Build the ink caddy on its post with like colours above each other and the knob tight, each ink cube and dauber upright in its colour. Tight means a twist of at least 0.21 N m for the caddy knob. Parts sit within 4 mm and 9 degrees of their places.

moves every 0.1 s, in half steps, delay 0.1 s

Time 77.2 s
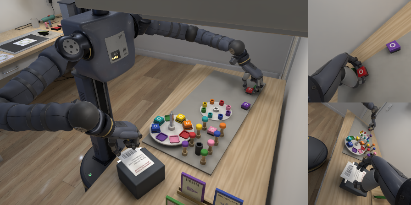C535 R470637381500600500578500562037t515521624i523573625m506573625r490540566l479539559e379601386 L615661500500600500417500556025t515473624i523434626m506433625r490460560l479461555e550615581

L490446494500504500500m500509497r500499497l500499498
L478448485500510500500
L460460470500520500500
L443474458500528500500r500499499l500499499
L433480450500534500500e505494495
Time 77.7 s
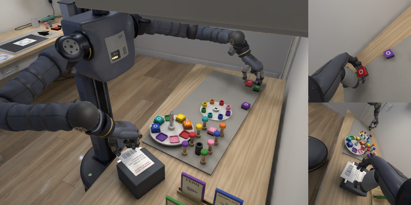C535 R470637381500600500578500562037t515521624i523573625m506573625r490540566l479539559e379601386 L608649496500600500423500564025t515473624i523434626m506433625r490459557l479460552e551612581

L428482447500536500500
L426482447500536502500r499499499l500499499
L425480450498536502500
L427482451498536500500
L428486453500536500500
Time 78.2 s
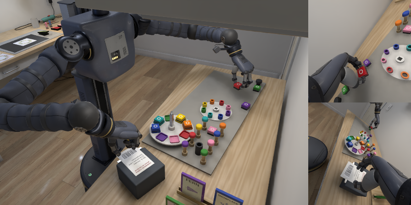C535 R470637381500600500578500562037t515521624i523573625m506573625r490540566l479539559e379601386 L589643482500600500448500585025t515473624i523434626m506433625r490458556l478458551e553612577

L428488453500536502500
L427488451500536502500
L427486449500536500500
L426484447500536500500
L426486447500536500500e510498453
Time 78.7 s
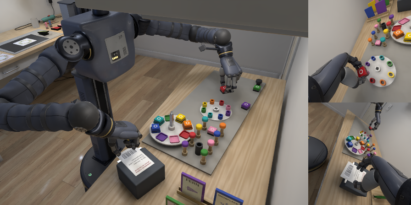C535 R470637381500600500578500562037t515521624i523573625m506573625r490540566l479539559e379601386 L570640469500600500479500598025t515473624i523434626m506433625r489458556l478458551e555613567

L426488445500536502500
L429492442498534502500
L434496437498534500500
L436500437500536500500
L436504437500536500500
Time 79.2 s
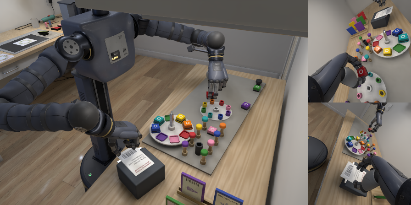C535 R470637381500600500578500562037t515521624i523573625m506573625r490540566l479539559e379601386 L551638453500600500512500599025t515473624i523434626m506433625r489458556l478458551e556614550

L435510433500536500500
L439516430500536500500
L444520425500536500500
L447522422498534500500
L446522426498534500500
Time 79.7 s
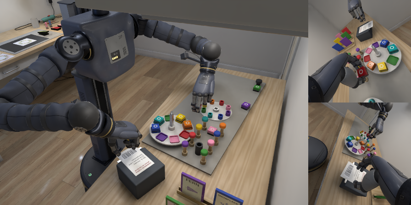C535 R470637381500600500578500562037t515521624i523573625m506573625r490540566l479539559e379601386 L535642435500600501544499590025t515473624i523434626m506433625r489458556l478458551e551616528

L448522434498532500500
L460528450500524500500
L473536465500516500500
L486538483498510500500e488510484
L497536495
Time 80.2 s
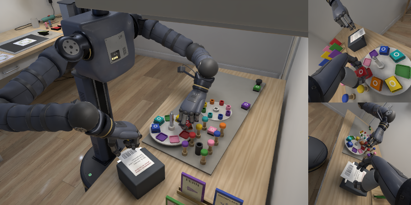C535 R470637381500600500578500562037t515521624i523573625m506573625r490540566l479539559e379601386 L524650420500600501563500578025t515473624i523434626m506433625r489458556l478458551e544617514

L502528502
L501520504
L500510502
hold
hold
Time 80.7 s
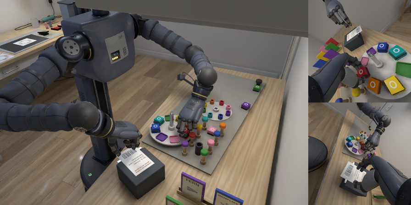C535 R470637381500600500578500562037t515521624i523573625m506573625r490540566l479539559e379601386 L524655420500600500564500577025t515473624i523434626m506433625r489458556l478458551e544620515

hold
L500500500500498498500
L502500498500496498500
hold
L500502500
L500506502
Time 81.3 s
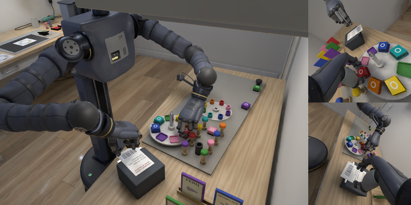C535 R470637381500600500578500562037t515521624i523573625m506573625r490540566l479539559e379601386 L524655420501600500562500578025t515473624i523434626m506433625r489458556l478458551e544620515

L498508502
L498506500
L500506500
L500504500
L500502500
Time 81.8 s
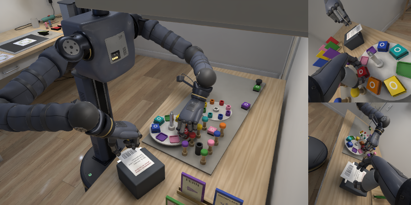C535 R470637381500600500578500562037t515521624i523573625m506573625r490540566l479539559e379601386 L524657420501600500562500578025t515473624i523434626m506433625r489458556l478458551e544620515

hold
hold
Lt501490498i500506499m500505499
L500500500t500499500i500501500m500501500
Lt500501500i500499500m500499500
Lt500502500i499497500m500497500
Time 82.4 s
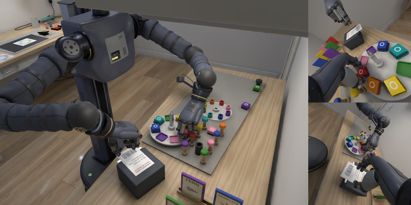C535 R470637381500600500578500562037t515521624i523573625m506573625r490540566l479539559e379601386 L524657420501600500562500578027t515475625i524433626m506433626r489458556l478458551e544620515

Lt500503500i500496500m500496500
Lt500505500i500493500m500495500r500501502l500501501
Lt500504500i500495500m500497500r501503503l501503503
Lt500502500i500498500r500501506l500501504
Lr500501504l500501503
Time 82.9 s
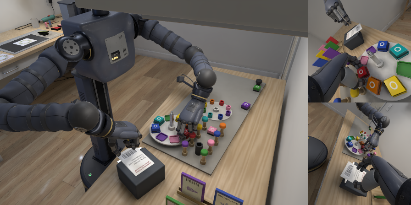C535 R470637381500600500578500562037t515521624i523573625m506573625r490540566l479539559e379601386 L524657420501600500562500578038t515480625i523426626m506427626r490460558l478460553e544620515

Li500501499r500500503l500499504
Lr500500502l501501504
Lr500500502l501501504
Lr500500502
Lr500500502
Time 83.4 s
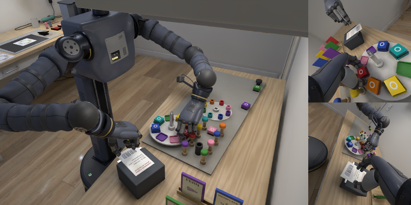C535 R470637381500600500578500562037t515521624i523573625m506573625r490540566l479539559e379601386 L524657420501600500562500578038t515480625i523427625m506427626r490460564l479461559e544620515

Lr500500502
L500496500
L500488500
L500474500
L500458500
L500446500
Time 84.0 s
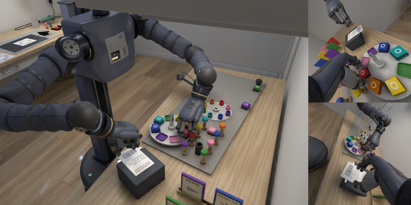C535 R470637381500600500578500562037t515521624i523573625m506573625r490540566l479539559e379601386 L524652420501600500562500578038t515480625i523427625m506427626r490460566l479461559e544618515

L500440502502498500500
L513446511502492502500
L533458525500482502500
L550474538500472500500
L558488546500468500500
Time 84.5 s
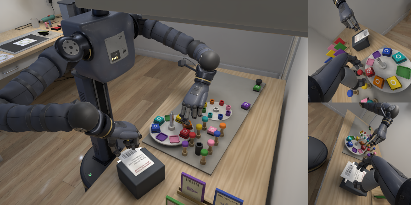C535 R470637381500600500578500562037t515521624i523573625m506573625r490540566l479539559e379601386 L530640425500600500552500585038t515480625i523427625m506427626r490460566l479461559e549613519

L563496549500466500500e525498566
L567498548500464500500e523496566
L568498548500464500500
L568498548500464500500
L568500544500464500500
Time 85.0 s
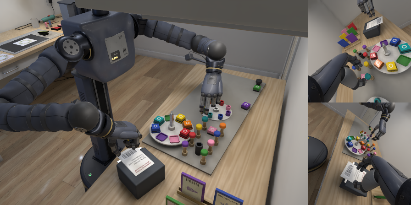C535 R470637381500600500578500562037t515521624i523573625m506573625r490540566l479539559e379601386 L548639437500600500522500598038t515480625i523427625m506427626r490460566l479461559e554613536

L567504540500464500500
L567506540500464500500
L567508542500464500500
L568512546500466500500
L568514546500466500500
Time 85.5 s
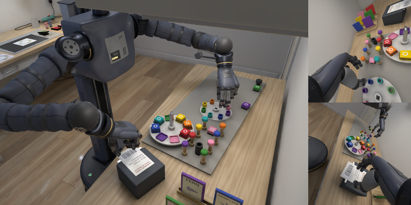C535 R470637381500600500578500562037t515521624i523573625m506573625r490540566l479539559e379601386 L566641449500600500489500599038t515480625i523427625m506427626r490460566l479461559e556614549

L570514545500464500500
L570516544502464500500
L569518542502464500500e501496531
L569518540500464498500e500494529
L571516539500464498500
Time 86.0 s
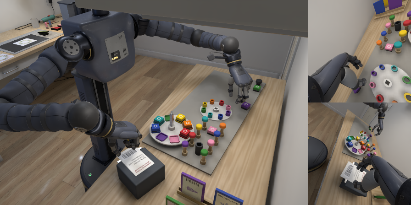C535 R470637381500600500578500562037t515521624i523573625m506573625r490540566l479539559e379601386 L585645460500600500457500590038t515480625i523427625m506427626r490460566l479461559e556613558

L567516542500464500500
L562522539500468500500
L552532529500474500500
L537540520500480500500
L519544512
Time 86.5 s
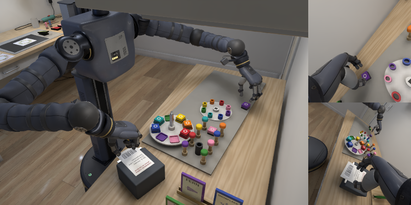C535 R470637381500600500578500562037t515521624i523573625m506573625r490540566l479539559e379601386 L599653469499600500434500575038t515480625i523427625m506427626r490460566l479461559e555615561

L507542505502496498500
L502540502
L500532500
L498526500
L498516500
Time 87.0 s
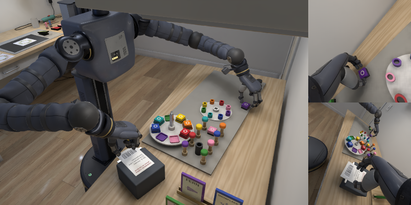C535 R470637381500600500578500562037t515521624i523573625m506573625r490540566l479539559e379601386 L600662469500600500433500574038t515480625i523427625m506427626r490460566l479461559e553619562

L498506500
hold
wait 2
L498498498
L495498497
hold
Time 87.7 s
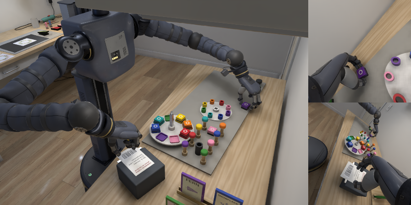C535 R470637381500600500578500562037t515521624i523573625m506573625r490540566l479539559e379601386 L600663469500600500433500574038t515480625i523427625m506427626r490460566l479461559e553619562

hold
hold
Lt500494500i500504500m500505500
hold
Lt500494500i500504500m500505500
Lt500495500i500504500m500506500
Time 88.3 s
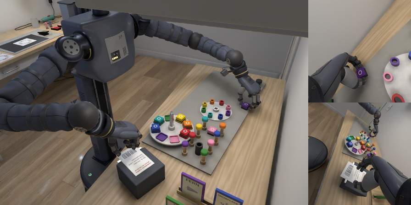C535 R470637381500600500578500562037t515521624i523573625m506573625r490540566l479539559e379601386 L600663469500600500433500574029t515475625i523431625m506431626r490460566l479461559e553619562

Lt500499499i500504500m500501499
Lt500497499i501500500m500501499
Lt501489497i500502499m500504498r500500499l500500499
Lt502482495i499506498m500508497r500500497l500500497
Lt502479494i498509498m500511497l501500497
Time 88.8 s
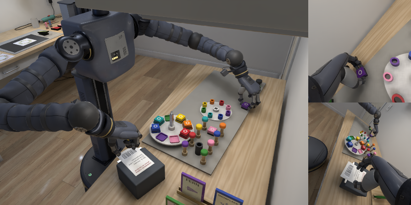C535 R470637381500600500578500562037t515521624i523573625m506573625r490540566l479539559e379601386 L600663469500600500433500574026t515473624i524432625m506432625r490460565l479461559e553619562

Lm499511496r500500497
Li499510498r500500497l501499498
Ll500500498
Lr500500497l500500498
Lr500499497l500500498
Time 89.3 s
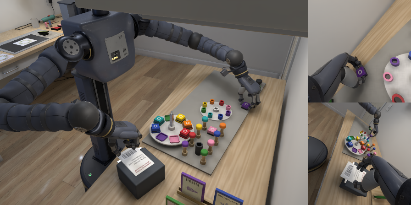C535 R470637381500600500578500562037t515521624i523573625m506573625r490540566l479539559e379601386 L600663469500600500433500574025t515472624i524432625m506433625r490460561l479461555e553619562

hold
L500496498r500499498l500499498
L500490498
L499478496
L501464496r500499499l500499499
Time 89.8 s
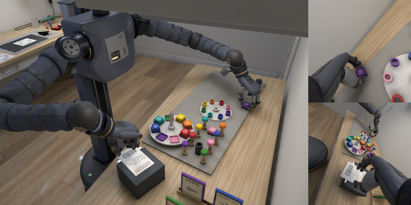C535 R470637381500600500578500562037t515521624i523573625m506573625r490540566l479539559e379601386 L599662469500600500433500574025t515472624i524432625m506433625r490459557l479460552e554619561

L497452497
L490446494
L474450485i499509497r499499499l500499499
L451460472e508484488
L429470461
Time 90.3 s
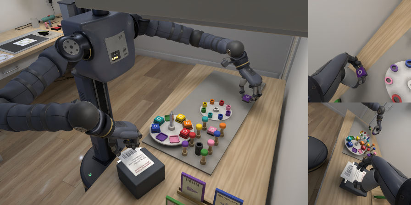C535 R470637381500600500578500562037t515521624i523573625m506573625r490540566l479539559e379601386 L596649466500600500433500574025t515473624i524433625m506433625r490458556l478458551e555614559

L416478456500498500500
L412484455
L412486455
L414484456
L414480456500498502500
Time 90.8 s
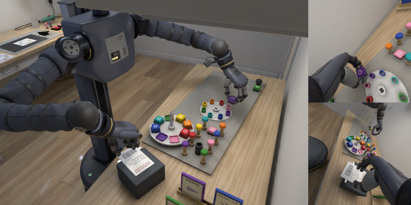C535 R470637381500600500578500562037t515521624i523573625m506573625r490540566l479539559e379602386 L573644454501600500432501574025t515473624i524433625m506433625r489458556l478458551e555616550

L415480454
L415480450e493494434
L414484448500498500500e490494430
L414490448e485498425
L414496446500498500500e478502423
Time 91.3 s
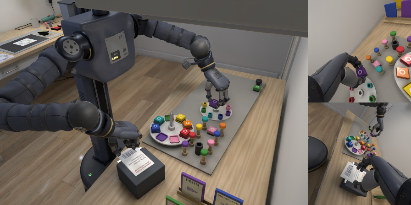C535 R470637381500600500578500562037t515521624i523573625m506573625r490540566l479539559e379602386 L550639441500600500431500572025t515473624i524433625m506433625r489458556l478458551e553616533

L415494444500496500500e473498418
L419494441500494500500t500481495m500510497r500499500
L422498438
L425500433500496500500
L423504434500494500500
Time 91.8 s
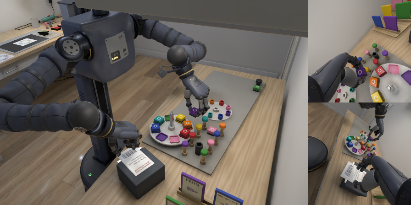C535 R470637381500600500578500562037t515521624i523573625m506573625r490540566l479539559e379601386 L529638426500600500428500570025t514473624i524433625m506433625r490457556l478458551e543615510

L420506438500494500500e454480424
Re500496500 L418510449500494500500e465456436
L420516475498494500500e477448454
L424526509498494500500t502481494e490452474
L437536529500496500500e499464488
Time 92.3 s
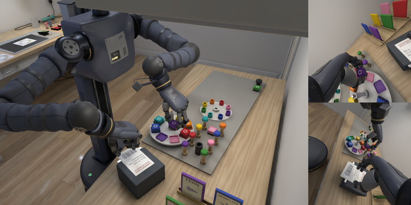C535 R470637381500600500578500562037t515521624i523573625m506573625r490540566l479539559e379601386 L507642414500600500424500565025t514473624i524433625m506433626r490457556l478458551e535605496

L457540526500496500500e499486494
L477542516500498502500e496508499
L491540506e497518503
L500534502
L504524499
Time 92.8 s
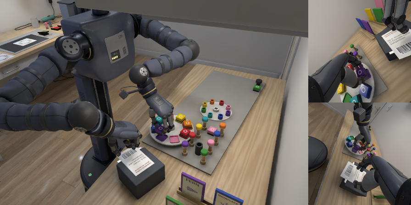C535 R470637381500600500578500562037t515521624i523573625m506573625r490540566l479539559e379601386 L499652418500600500423500564025t514472624i524433625m506433626r490457556l478458551e534606495

L502514500
L500506500
Lt503481494
hold
hold
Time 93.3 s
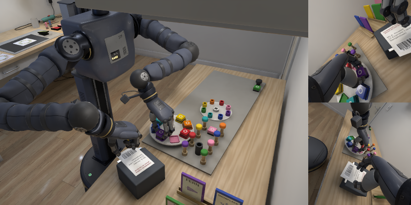C535 R470637381500600500578500562037t515521624i523573625m506573625r490540566l479539559e379601386 L499655418500600500423500564025t515472624i524433625m506433626r490457556l478458551e534607496

L500500502503498497500
L500502502506498492500
L500502502506498492500
L502502502505498495500
L502502502503498497500
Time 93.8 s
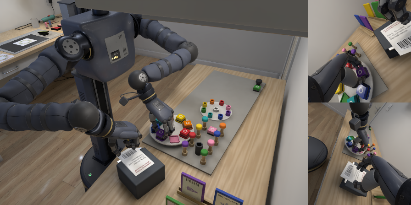C535 R470637381500600500578500562037t515521624i523573625m506573625r490540566l479539559e379601386 L500655419504600504422501563025t515472624i524433625m506433625r490457556l478458551e532606494

hold
hold
L498500500500504500500
L498500500500506498500
L498502502
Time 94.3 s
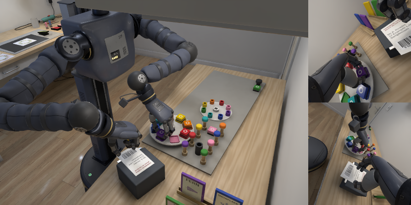C535 R470637381500600500578500562037t515521624i523573625m506573625r490540566l479539559e379601386 L500656419505600505423501564025t515472624i524433625m506433625r490457556l478458551e532606493

L500504502500502500500
L500508500
L498508500
hold
hold
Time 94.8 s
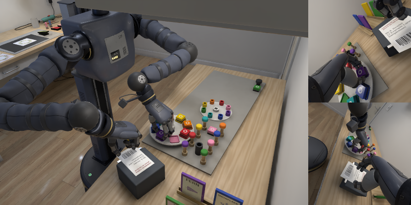C535 R470637381500600500578500562037t515521624i523573625m506573625r490540566l479539559e379601386 L500657419506600505424501565025t515472624i524433625m506433626r490457556l478458551e532607494

L500500500
hold
Lt501486496i499507498m500508497
Lt500495499i500502499m500503499
Lt500501500i500499500m500499500
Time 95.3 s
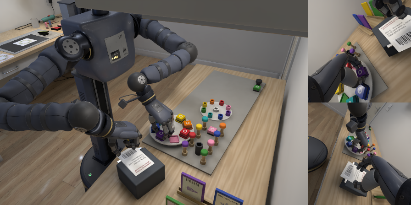C535 R470637381500600500578500562037t515521624i523573625m506573625r490540566l479539559e379601386 L500657419505600505424501565025t515473624i524433625m507433626r490457556l478458551e532607494

Lt500502500i500498500m500498500
Lt500503500i500497500m500497500
Lt500504500i500496500m500496500
Lt500504500m500496500r500502503l500502504
Lr500501503l500501503
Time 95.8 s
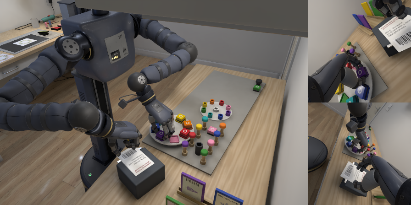C535 R470637381500600500578500562037t515521624i523573625m506573625r490540566l479539559e379601386 L500657419505600505424501565034t515477624i524428625m507428626r490457556l478458551e532607494

Lr500502506l501502506
Ll501500503
Ll500500503
Li500500501r500500502l500500502
Lr500500502
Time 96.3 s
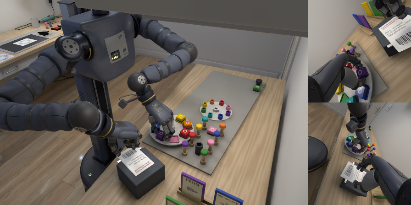C535 R470637381500600500578500562037t515521624i523573625m506573625r490540566l479539559e379601386 L500657419505600505424501565037t515479624i524427626m507427626r490459564l478460558e532607494

Rr500498501l501499501 Lr500500502
Rr499501505l501501504 Lr500500502l500500501
Rr499500505l500500504
Rr499501505l499500504
Rr499501505l499500504 Ll501501501
Rr499501505l499501504
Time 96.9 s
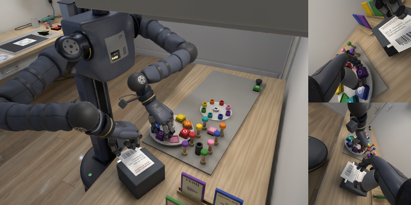C535 R470637381500600500578500562037t515521624i523573625m506573625r489540573l478539565e379601386 L500657419505600505424501565037t515479624i524427626m507427626r490459566l478460559e532607494

Rr499501505l499501504
Rr499502505l499501504
Rr500502505l499501504
Rr500502505l499502504
Rr500502505l499502504
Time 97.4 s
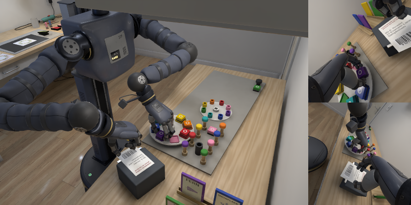C535 R470637381500600500578500562037t515521624i523573625m506573625r488542581l477541571e379601386 L500657419505600505424501565037t515479624i524427626m507427626r490459566l479461560e532607494

Rr500503505l500502504
Rr500503505l500502504
Rr500503505l500503504
Rr500503505l500503504 L500492500
Rr500504505l500503504 L500482500
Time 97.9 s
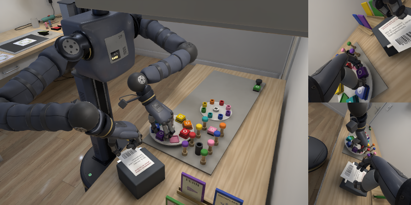C535 R470637381500600500578500562037t515521624i523573625m506573625r488547589l476544578e379601386 L500657419505600505424501565037t515479624i524427626m507427626r490459566l479461560e532607494

Rr501504504l500503504 L500468500
Rr500504504l500503504 L500454500
Rr500504504l500504504 L500438502e507454494
Rr500505504l500504503 L501426504e511426495
Rr500505504l500504503 L503420505e509408496
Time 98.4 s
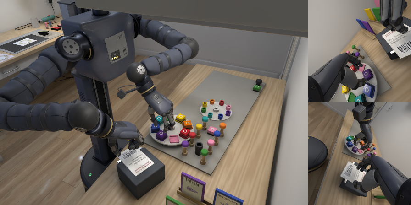C535 R470637381500600500578500562037t515521624i523573625m506573625r489553596l476550584e379601386 L500643419506600505424501565037t515479624i524427626m507427626r490459566l479461560e534597492

Rr500505504l500504503 L510420506e509404504
Rr500505504l500504503 L526430517e519416522
Rr500505504l500504503 L546444530e537446543
Rr500506503l500505503 L566474544498500502500e551484560
Rr500506503l500505503 L578498552e558502573
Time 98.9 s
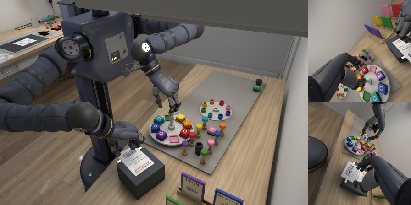C535 R470637381500600500578500562037t515521624i523573625m506573625r489562602l476556589e379601386 L509627425505600504424501565037t515479624i524427626m507427626r490459566l479461560e541580500

Rr500506503l500505502 L581514557498498502500e558512581
Rr500506503l500505502 L581510559498498502500e552512584
Rr500506503l500505502 L581508559e547510590
Rr500506502 L582508561498500502500
Rr499507502l500502502 L584508561
